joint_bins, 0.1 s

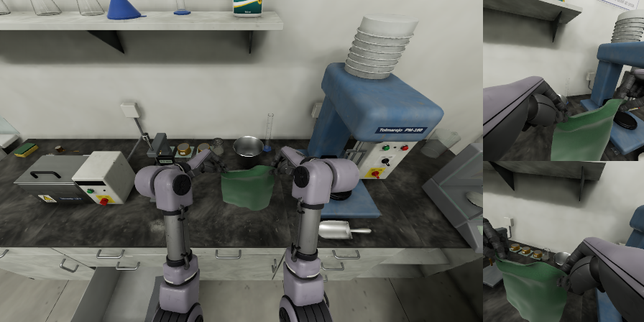R joints 40 -15 103 9 -91 15, 642 -97 1172, 19 49 -85, 98 0 22, 0, tips 13 40 124, 21 50 126, 5 46 125, -12 43 55, -28 40 51. L joints 37 -14 103 20 -85 22, 641 54 1171, 15 -69 -71, -98 1 -22, 0, tips 11 -48 124, 21 -49 125, 5 -55 127, -12 -43 55, -28 -40 51. Torso joints 510. Base. Head 0 46. Camera 241 0 1625, 70 0 -72, 0 -100 0

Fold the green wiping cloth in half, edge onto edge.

132 128 120 121 131 124 0 128 128 128 128 128 128 128 128 128 128 128 128 128 128 128 131 128 120 130 134 128 0 128 128 128 128 128 128 128 128 128 128 128 128 128 128 128 128 128 128 128 128 128
